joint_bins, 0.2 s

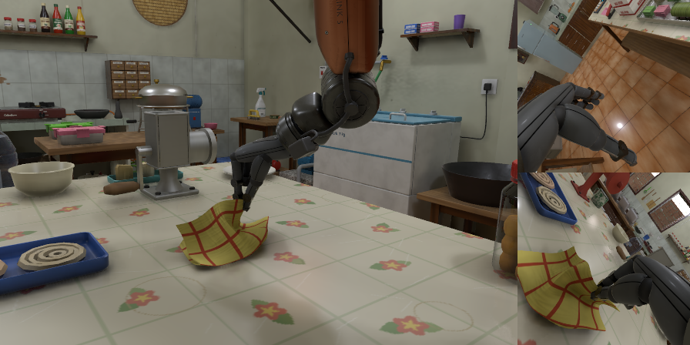R joints 51 36 -46 121 143 52 -147, 119 -655 62, 10 -20 -97, 43 -87 22, 0, tips 12 36 105, 14 45 106, 5 37 55, -8 34 49. L joints -43 51 -35 81 -11 26 28, 614 -6 243, 0 0 -100, -100 0 0, 81, tips 13 10 103, 18 -89 104, 3 -89 105, -11 -90 102. Torso joints 107. Camera 436 -160 232, -56 -80 -21, -82 57 1

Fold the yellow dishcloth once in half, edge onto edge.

134 140 132 156 166 195 103 0 128 128 128 128 128 128 128 129 127 128 128 128 128 128 128 128 128 128 128 255 128 128 128 128 128 128 128 128 128 128 128 128 128
